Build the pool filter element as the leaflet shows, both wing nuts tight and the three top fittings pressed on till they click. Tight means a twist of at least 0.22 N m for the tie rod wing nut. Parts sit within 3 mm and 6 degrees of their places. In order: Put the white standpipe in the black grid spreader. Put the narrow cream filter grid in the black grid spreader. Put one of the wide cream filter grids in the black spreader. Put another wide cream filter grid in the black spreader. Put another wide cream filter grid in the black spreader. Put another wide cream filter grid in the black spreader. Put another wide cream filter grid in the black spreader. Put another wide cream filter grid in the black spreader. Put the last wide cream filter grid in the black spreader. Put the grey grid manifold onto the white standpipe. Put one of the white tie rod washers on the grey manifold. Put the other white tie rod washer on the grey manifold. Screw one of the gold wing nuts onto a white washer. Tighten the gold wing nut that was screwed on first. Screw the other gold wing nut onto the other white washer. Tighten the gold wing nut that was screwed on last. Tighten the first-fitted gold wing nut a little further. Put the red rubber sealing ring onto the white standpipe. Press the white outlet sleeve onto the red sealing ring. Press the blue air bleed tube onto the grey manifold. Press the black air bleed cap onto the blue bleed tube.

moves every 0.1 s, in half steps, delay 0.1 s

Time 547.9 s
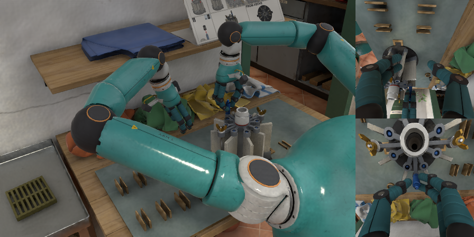C532 R537633484500600500414500448015t500483645i512517646m488514646e608588500 L496634462526595516449499586053t500536645i512465647m488465647e459584382

Rt500490500i500509500m500512501
Ri500501500m500503501
hold
hold
R500496500
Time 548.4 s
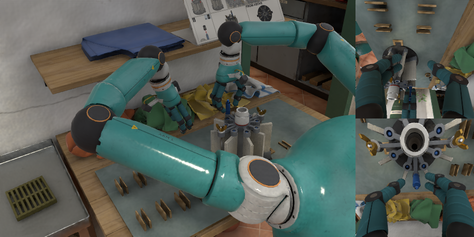C532 R537633484500600500414500448040t500471646i512529646m488529647e608588500 L496634462526595516449499586053t500536645i512465647m488465647e459584382

R500488500
R500478500e501482494
R500468500
R503456505500496500500
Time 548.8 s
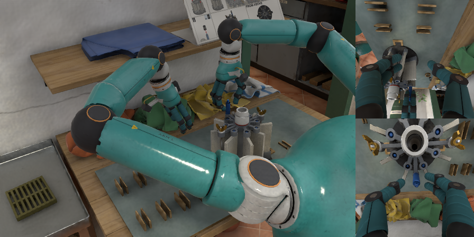C532 R537629484500600500414500448040t500471646i512528646m488528647e608585499 L496633462526595516449499586053t500536645i512465647m488465647e459583382

R509448512502488500500
R515456523504478501500
R523482532506470501500
R527504537506466501500
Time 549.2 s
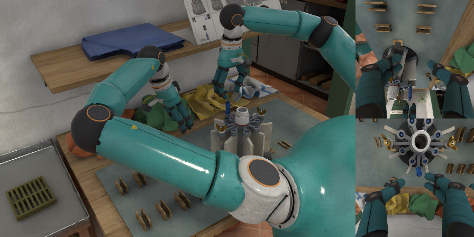C532 R539620487499600502421501439040t500471646i512528646m488528647e611582499 L496634462526595516449499586053t500536645i512465647m488465647e459583382

R527512539506464501500
R525514539506462501500
R525516538506464501500
R527514537508464500500e537508510
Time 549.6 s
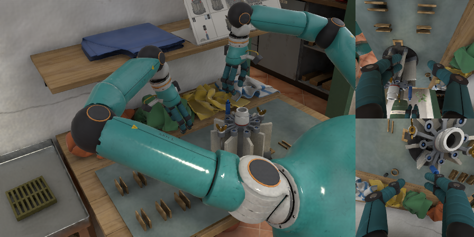C532 R544622495498600506438503422040t500471646i512528646m488528647e616585501 L496634462526595516449499586053t500536645i512465647m488465647e459583382

R527514537508464500500e539508508
R527516537506464501500e537512508
R525520539506464501500
R521520540508464500500
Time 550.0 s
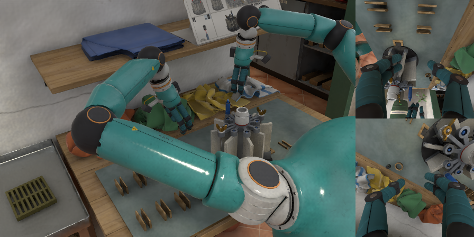C532 R550626503495599510461507408040t500471646i512528646m488528647e624588504 L496634462526595516449500586053t500536645i512465647m488465647e459585382

R520534543508464498500
R516540544508464498500
R514546546507464496500
R512548546507464496500
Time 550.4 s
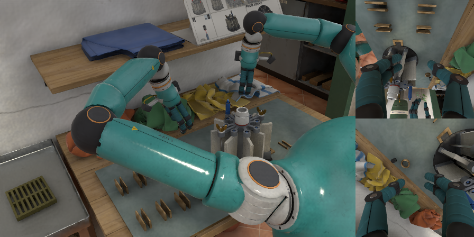C532 R554632512492599514488513402040t500471646i512528646m488528647e631593505 L496634462526595516449499586053t500536645i512465647m488465647e459584382

R513550548507464496500
R513550548508464498500
R512550546508464498500e521520503
R512550546509464496500e519518502
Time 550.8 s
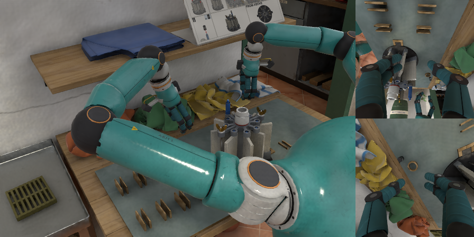C532 R557643523491598517515518403040t500471646i512528646m488528647e636599507 L496634462526595516449499586053t500536645i512465647m488465647e459584382

R510550547509464496500e517522502
R508556547505466497500e513526503
R506562546503468495500
R503560540501474496500
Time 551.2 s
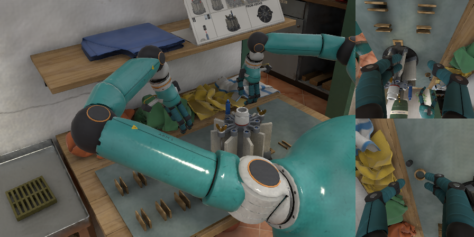C532 R559654533489597519541522411040t500471646i512528646m488528647e639603508 L496634462526595516449499586053t500536645i512465647m488465647e459584382

R499554531499480496500
R497546523499486494500
R496534517499490496500
R498520511500494498500
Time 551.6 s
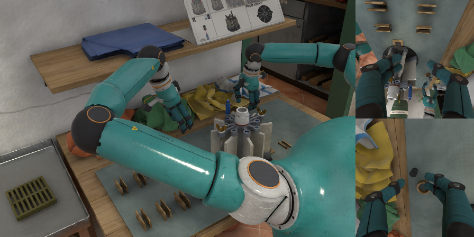C532 R559666540490598517555520419040t500471646i512528646m488528647e637610508 L496633462526595516449499586053t500536645i512465647m488465647e459584382

R498510502
hold
R500500500
hold
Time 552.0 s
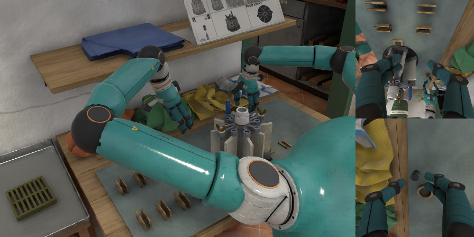C532 R559669542490598516558519421040t500471646i512528646m488528647e636611509 L496634462526595516449499586053t500536645i512465647m488465647e459584382

hold
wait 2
R498504502496500499500t500501500m500499500
R497510505493500495500t500507498i500495499m500494498
R493518508488500492500t500503500i500497500m500496500
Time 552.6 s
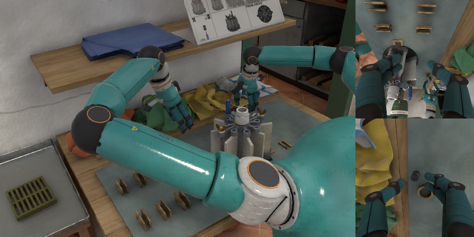C532 R559670542491599514558517420039t500471645i512528646m488528647e635611509 L496634462526595516449499586053t500536645i512465647m488465647e459584382

R492522510486500491500t500506499i500496499m500495499
R493524508486500491500t500513497i500490498m500490498
R497526505488500492500t500502500i500498500m500498500
R498520502490500494500t500496501i500501501m500503501
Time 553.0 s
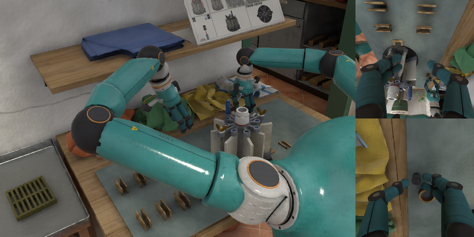C532 R557675543497600504559505419021t500482643i512521645m488519645e627614508 L496634462526595516449499586053t500536645i512465647m488465647e459584382

R500512502
R500506502498500498500m500503501
hold
hold
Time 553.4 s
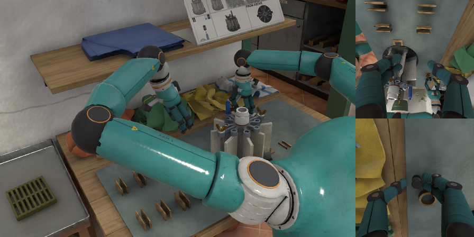C532 R558677544499600500559501419031t500476645i512523646m488524647e624616508 L496634462526595516449499586053t500536645i512465647m488465647e459584382

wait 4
Rt500504501i500496501m500494500
hold
R502500498t500504500i500495500m500494500
Rt500506500i500494500m500494500
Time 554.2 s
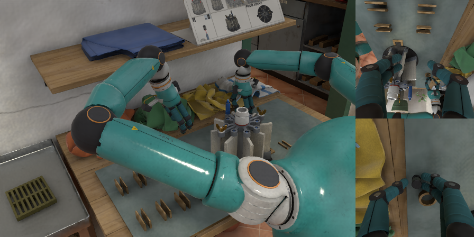C532 R558677544499600500559501419023t500479646i512520647m488519647e624616508 L496634462526595516449499586053t500536645i512465647m488465647e459584382

R500500500t500506500i500494500m500494500
Rt500505500i500494500m500494500
Rt500506500i500494500m500494500
Rt500506500i500494500m500494500
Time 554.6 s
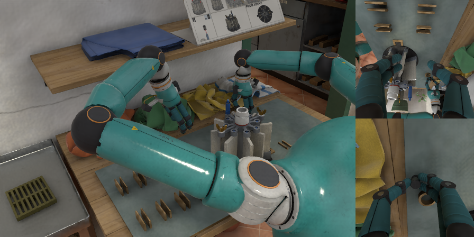C532 R558677544499600500559501419012t500484646i512514647m488513647e624616508 L496634462526595516449499586053t500536645i512465647m488465647e459584382

Rt500502499i500498499m500498499
Rt500504498i500496498m500496498
Rt500508496i500494497m500494497
hold
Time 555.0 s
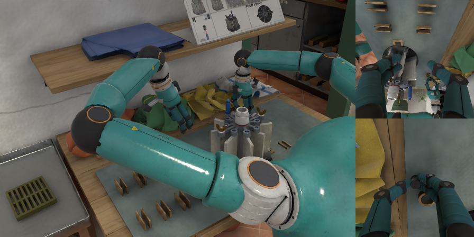C532 R558677544499600500559501419009t500485646i512513647m488512647e624616508 L496634462526595516449499586053t500536645i512465647m488465647e459584382

Rt500509496i500493497m500493497
Rt500508497
hold
hold
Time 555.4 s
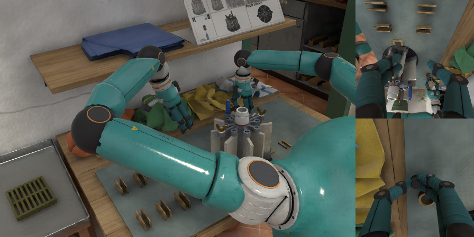C532 R558677544499600500559501419008t500486645i512512647m488511647e624616508 L496634462526595516449499586053t500536645i512465647m488465647e459584382

hold
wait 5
R500494500504500501500
R500490498507500505500
R501484496512500508500
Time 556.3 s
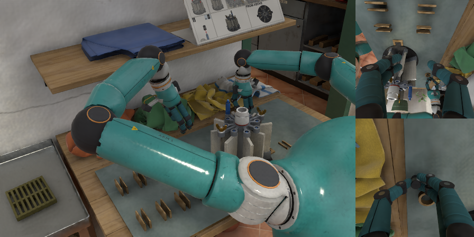C532 R558677544499600501559502419008t500486645i512512647m488511647e624616508 L496634462526595516449499586053t500536645i512465647m488465647e459584382

R505478495517500511500
R507468492519500512500e547474500
R509460486517500511500
R508458480512500508500
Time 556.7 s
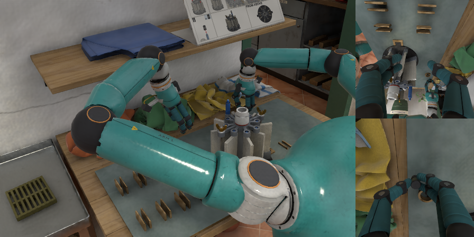C532 R558670542491598515558517420008t500486645i512512647m488511647e635610508 L496633462526595516449499586053t500536645i512465647m488465647e459583382

R507464474
R505448466502500502500
R507436456502502502500
R503430448
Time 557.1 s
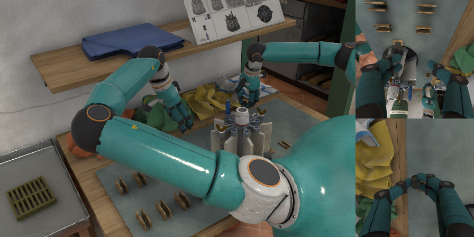C532 R560662537488597519557522421008t500486645i512512647m488511647e639607508 L496634462526595516449499586053t500536645i512465647m488465647e459583382

R495430448498502498500
R487434450493502497500
R481434449491502496500e472462496
R481434449491502496500
